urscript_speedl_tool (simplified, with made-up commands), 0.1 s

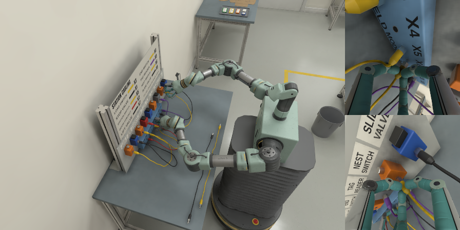R -81 1127 1220, -76 62 19, 61 78 -15, 10, tips 0 -10 132, 13 7 133, -14 7 133. L -135 1241 1044, -53 62 58, -73 -68 6, 8, tips 0 5 129, 13 -8 134, -14 -6 134. Base. Camera 1299, -3 75 67, 100 3 0

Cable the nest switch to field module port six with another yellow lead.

right: speedl(in_tool([0.000, 0.000, 0.000, 0.00, 0.00, 0.00]), a=5)
right: rq_move(255)
right: set_thumb([0.000, 0.000, 0.000])
right: set_index([0.000, 0.000, 0.000])
right: set_middle([0.000, 0.000, 0.000])
left: speedl(in_tool([-0.004, -0.002, -0.002, -0.09, -0.01, -0.05]), a=5)
left: rq_move(255)
left: set_thumb([0.000, 0.000, 0.000])
left: set_index([-0.016, 0.000, 0.002])
left: set_middle([0.000, 0.000, 0.000])
set_base([0.000, 0.000, 0.00])
